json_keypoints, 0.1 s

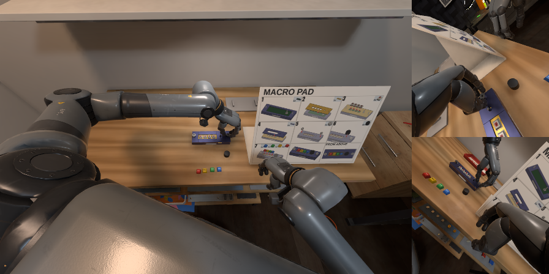R 370 -101 53, -5 -3 -100, 85 52 -5, 31, tips 17 23 123, 26 71 125, 6 71 125, -13 40 67. L 512 85 44, -1 1 -100, -35 94 1, 14, tips 16 -32 123, 25 -63 125, 6 -62 124, -13 -42 58. Head 22 56. Camera 116 26 595, 52 21 -83, 37 -93 0
{"right": {"points": [375.5, -97.4, 173.0, 347.9, -114.0, 54.6, 391.7, -87.5, 51.8], "thumb": [16.7, 22.8, 123.4], "index": [25.7, 70.6, 124.6], "middle": [5.6, 70.6, 124.5], "ring": [-13.1, 40.5, 66.9]}, "left": {"points": [512.9, 83.5, 164.2, 506.2, 100.6, 44.5, 517.8, 69.0, 44.0], "thumb": [15.9, -31.8, 123.3], "index": [24.9, -62.6, 125.3], "middle": [5.6, -61.6, 124.2], "ring": [-13.4, -42.0, 58.2]}, "head": [0.382, 0.978]}

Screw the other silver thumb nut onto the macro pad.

{"right": {"points": [375.3, -97.2, 173.1, 347.9, -113.9, 54.7, 391.6, -87.4, 51.9], "thumb": [16.8, 23.4, 123.9], "index": [25.7, 70.2, 124.6], "middle": [5.6, 70.2, 124.7], "ring": [-13.2, 39.7, 66.4]}, "left": {"points": [510.7, 82.5, 164.1, 499.4, 95.4, 44.2, 522.1, 70.8, 44.1], "thumb": [15.9, -32.0, 123.3], "index": [24.7, -62.6, 125.3], "middle": [5.6, -61.7, 124.2], "ring": [-13.5, -41.2, 59.4]}}
